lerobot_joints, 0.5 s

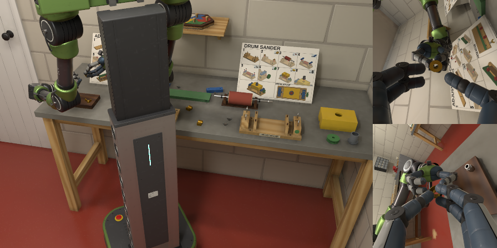R joints -14 14 77 100 -92 63, 515 120 180, 6 90 -43, 49 -40 -78, 1, tips 0 -10 146, 12 9 147, -12 8 147. L joints 23 11 69 73 -92 -131, 516 163 162, -2 -95 32, 49 -29 -82, 28, tips 0 23 129, 12 -22 131, -12 -22 131. Torso joints 726. Base. Camera -1283 289 1102, 74 -31 -59, -39 -92 -1
{"right_j1.pos": -13.7, "right_j2.pos": 13.6, "right_j3.pos": 77.5, "right_j4.pos": 100.0, "right_j5.pos": -92.0, "right_j6.pos": 63.4, "right_grip.pos": 1, "right_thumb_x.pos": 0.0, "right_thumb_y.pos": -10.1, "right_thumb_z.pos": 145.6, "right_index_x.pos": 11.5, "right_index_y.pos": 9.3, "right_index_z.pos": 146.6, "right_middle_x.pos": -11.5, "right_middle_y.pos": 7.5, "right_middle_z.pos": 146.6, "left_j1.pos": 23.3, "left_j2.pos": 11.0, "left_j3.pos": 68.7, "left_j4.pos": 73.0, "left_j5.pos": -91.9, "left_j6.pos": -130.7, "left_grip.pos": 22, "left_thumb_x.pos": 0.0, "left_thumb_y.pos": 22.9, "left_thumb_z.pos": 129.5, "left_index_x.pos": 11.5, "left_index_y.pos": -21.8, "left_index_z.pos": 130.7, "left_middle_x.pos": -11.5, "left_middle_y.pos": -21.7, "left_middle_z.pos": 130.7, "t1.pos": 726.5, "forward.pos": 0.0, "left.pos": 0.0, "turn_left.pos": 0.0}

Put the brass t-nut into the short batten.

{"right_j1.pos": -13.6, "right_j2.pos": 13.0, "right_j3.pos": 77.4, "right_j4.pos": 101.3, "right_j5.pos": -91.8, "right_j6.pos": 62.0, "right_grip.pos": 0, "right_thumb_x.pos": 0.0, "right_thumb_y.pos": -6.6, "right_thumb_z.pos": 144.3, "right_index_x.pos": 11.5, "right_index_y.pos": 6.3, "right_index_z.pos": 145.6, "right_middle_x.pos": -11.5, "right_middle_y.pos": 5.6, "right_middle_z.pos": 146.7, "left_j1.pos": 23.2, "left_j2.pos": 10.8, "left_j3.pos": 69.1, "left_j4.pos": 73.1, "left_j5.pos": -91.8, "left_j6.pos": -130.5, "left_grip.pos": 22, "left_thumb_x.pos": 0.0, "left_thumb_y.pos": 22.2, "left_thumb_z.pos": 129.4, "left_index_x.pos": 11.5, "left_index_y.pos": -22.4, "left_index_z.pos": 130.7, "left_middle_x.pos": -11.5, "left_middle_y.pos": -21.2, "left_middle_z.pos": 130.7, "t1.pos": 726.5, "forward.pos": -0.1, "left.pos": 0.0, "turn_left.pos": 0.0}
